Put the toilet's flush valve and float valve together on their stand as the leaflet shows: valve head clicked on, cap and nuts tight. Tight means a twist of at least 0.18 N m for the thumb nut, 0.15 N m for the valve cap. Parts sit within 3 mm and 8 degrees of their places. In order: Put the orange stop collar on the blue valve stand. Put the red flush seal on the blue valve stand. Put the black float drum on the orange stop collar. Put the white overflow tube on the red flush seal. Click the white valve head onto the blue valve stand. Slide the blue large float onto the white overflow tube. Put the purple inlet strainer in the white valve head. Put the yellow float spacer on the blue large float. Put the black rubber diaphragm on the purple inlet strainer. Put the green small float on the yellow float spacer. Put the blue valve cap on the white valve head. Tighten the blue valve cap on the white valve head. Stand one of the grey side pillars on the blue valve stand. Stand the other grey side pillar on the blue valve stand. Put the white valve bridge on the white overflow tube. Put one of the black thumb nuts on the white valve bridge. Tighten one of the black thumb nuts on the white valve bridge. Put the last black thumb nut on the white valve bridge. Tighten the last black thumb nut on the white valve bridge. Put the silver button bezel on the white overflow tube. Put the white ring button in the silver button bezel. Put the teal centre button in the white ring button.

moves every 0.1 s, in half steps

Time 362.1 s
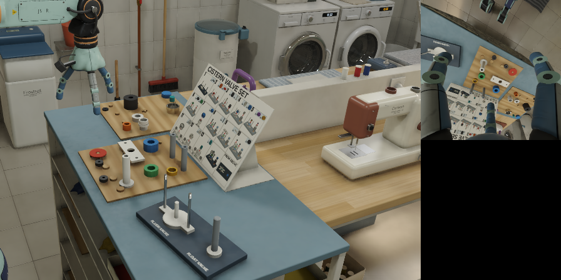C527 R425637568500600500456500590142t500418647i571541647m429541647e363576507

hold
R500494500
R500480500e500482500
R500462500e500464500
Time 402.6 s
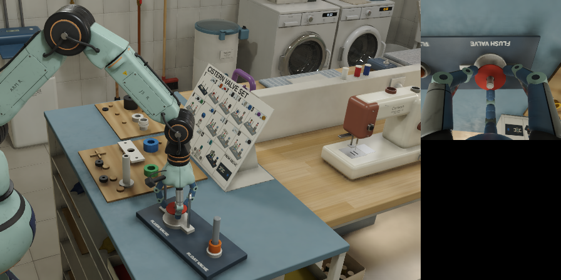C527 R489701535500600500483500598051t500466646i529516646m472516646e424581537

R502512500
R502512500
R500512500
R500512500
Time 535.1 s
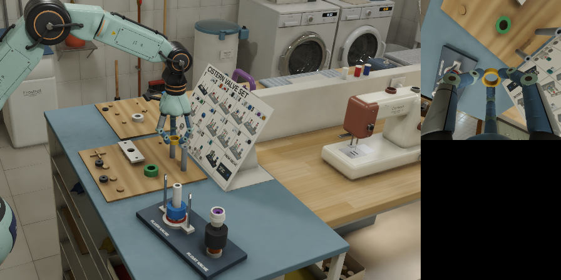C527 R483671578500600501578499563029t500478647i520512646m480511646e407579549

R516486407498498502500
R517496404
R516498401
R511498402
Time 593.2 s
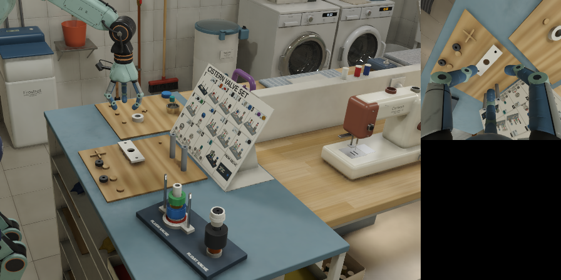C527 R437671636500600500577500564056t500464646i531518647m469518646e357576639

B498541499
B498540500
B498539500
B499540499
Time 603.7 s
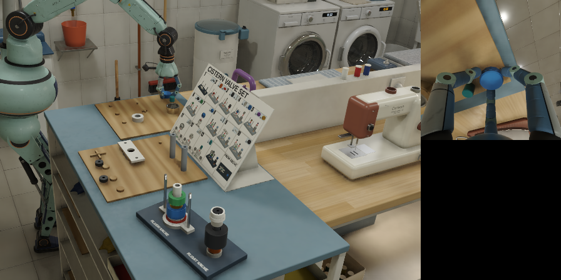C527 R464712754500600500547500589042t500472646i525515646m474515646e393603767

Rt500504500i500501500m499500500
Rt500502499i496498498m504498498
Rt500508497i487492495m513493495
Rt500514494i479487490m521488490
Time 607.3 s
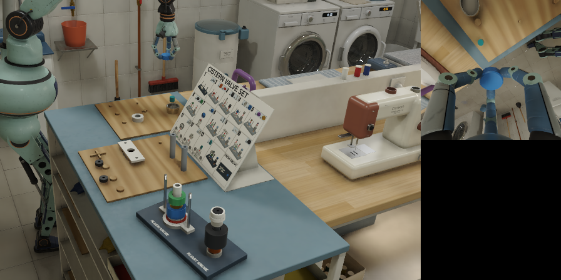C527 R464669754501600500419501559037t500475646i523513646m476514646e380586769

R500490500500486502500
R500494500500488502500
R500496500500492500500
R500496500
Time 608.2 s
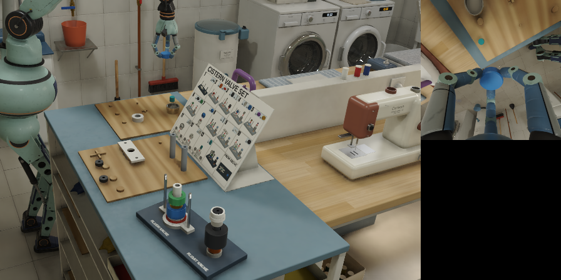C527 R463668754500600500415500553037t500475646i523513646m476514646e379586768

B468497500
B456496500
B448495500
B441494500
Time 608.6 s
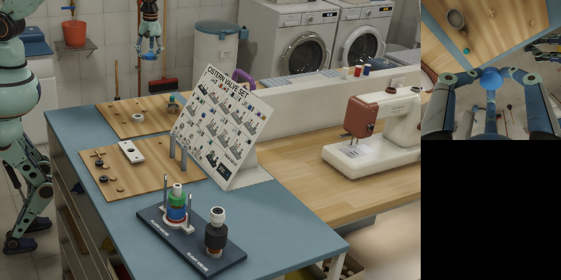C527 R444667744500600500415500553037t500475646i523513646m476514646e364586760

B438493500
R498498500 B439493500
B443494500
B450495500
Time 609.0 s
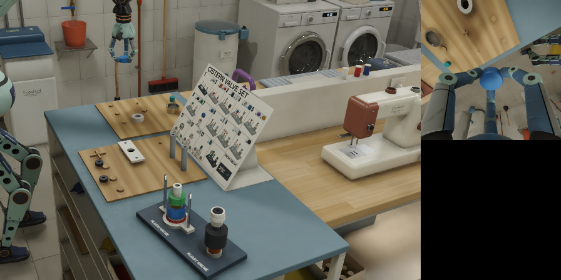C527 R421667731500600500415500553037t500475646i523513646m476514646e340586747

B458496500
B469497500
B481498500
B493498500
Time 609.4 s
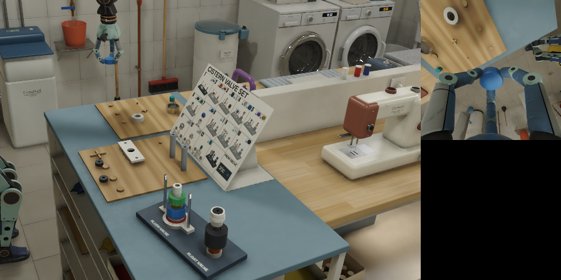C527 R410667725501600500415500553037t500475646i523513646m476514646e327586740

B496494500
B493487499
B487479499
B482473500
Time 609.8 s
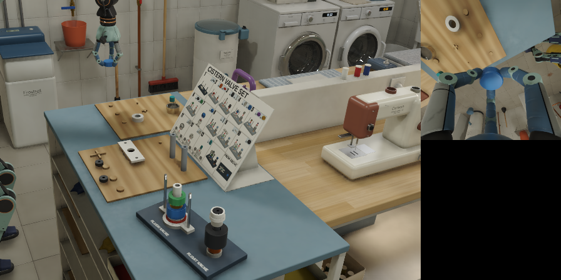C527 R410667718500600500415500553037t500475646i523513646m476514646e327586734

B479469500
B480470499
B482473499
B486478500
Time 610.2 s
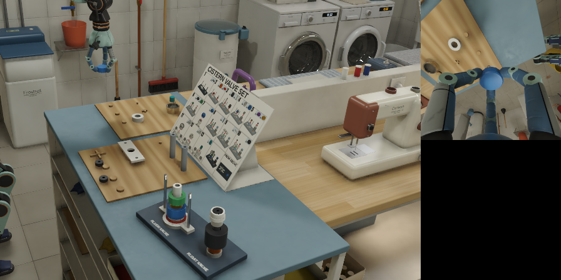C527 R407667703500600500415500553037t500475646i523513646m476514646e324586719

B490485500
hold
B500499500
B501499500
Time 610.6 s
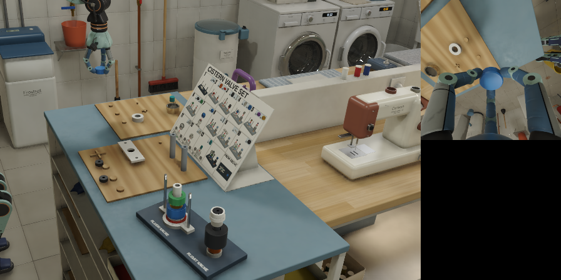C527 R406667699500600500415500553037t500475646i523513646m476514646e323586714

B501497500
B500494500
B500492500
B500491500
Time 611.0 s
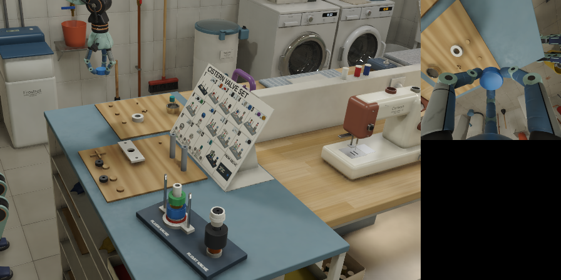C527 R408667697500600500415500553037t500475646i523513646m476514646e324586712

B501490500
B501488500
B501486500
B501485500
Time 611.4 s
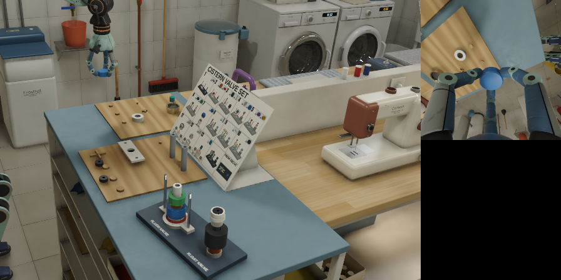C527 R410667692500600500415500553037t500475646i523513646m476514646e326586707

B501483500
B502482500
B502480500
B502479500
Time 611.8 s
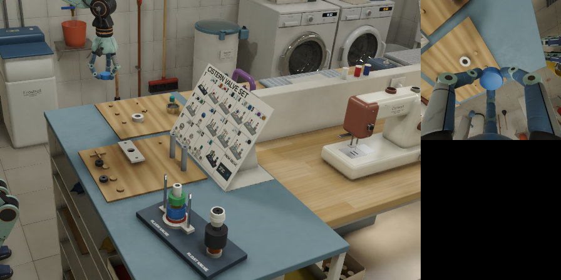C527 R414667686500600500415500553037t500475646i523513646m476514646e330586700

B502478501
B502476501
B502474500
B502473500
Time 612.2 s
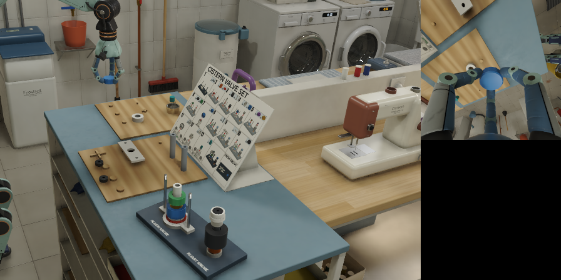C527 R419667675500600500415500553037t500475646i523513646m476514646e335586691

B502472500
B502471500
B502470500
B503470500
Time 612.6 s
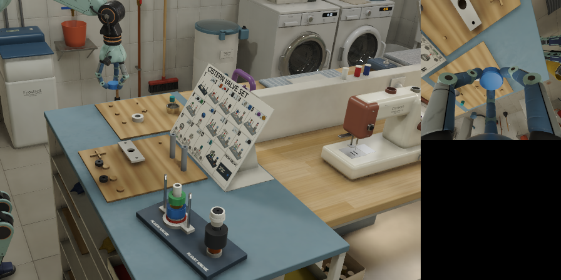C527 R425667664500600500415500553037t500475646i523513646m476514646e341586680

B503468500
B503466500
B503466500
B503465500
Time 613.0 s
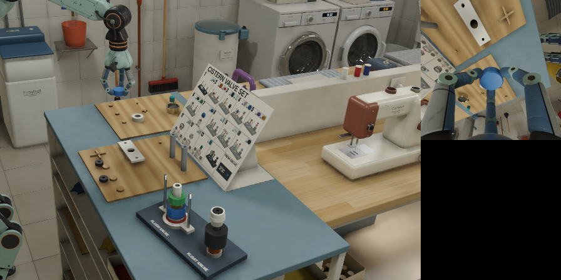C527 R432667651500600500415500553037t500475646i523513646m476514646e348586667

B503465501
B503464501
B503463500
B503461500
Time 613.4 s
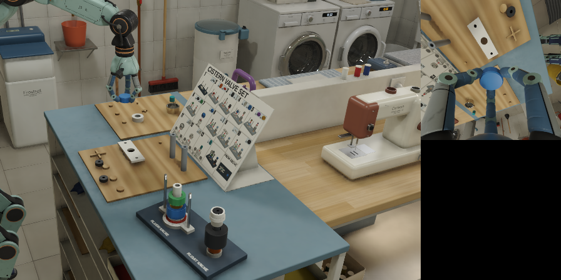C527 R439667637500600500415500553037t500475646i523513646m476514646e355586653

B503461500
B503461500
Ri479490490m522489489 B503462500
B503461500
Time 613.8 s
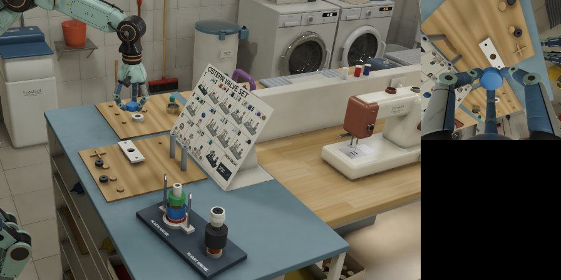C527 R447667622500600500415500553037t500475646i523513646m476514646e363586638

B503459500
B503459501
B503459501
B503459500
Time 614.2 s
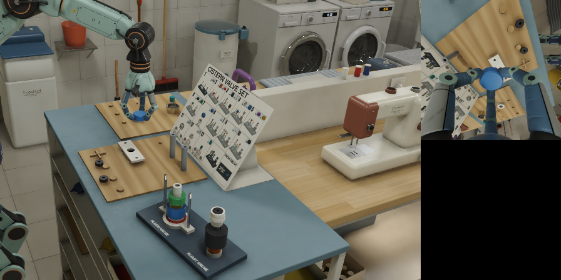C527 R456667606500600500415500553037t500475645i523514646m476514646e371586622

B504459500
B504459500
B503459500
B503459500
